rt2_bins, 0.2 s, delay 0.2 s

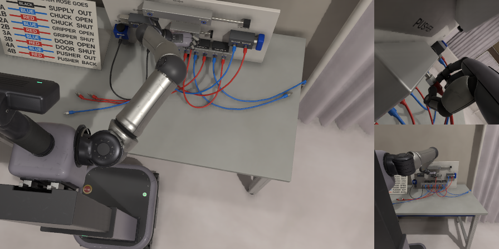R 542 -357 963, 10 -40 -91, 4 -91 40, 2, tips 16 30 90, 15 51 91, 6 38 52, -9 36 47. Base. Camera -178 -425 2281, 30 4 -95, 9 -100 -2

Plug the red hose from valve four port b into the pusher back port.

0 129 128 128 128 128 128 255 127 129 128 128 127 127 128 128 128 128 128 128 128 128 128
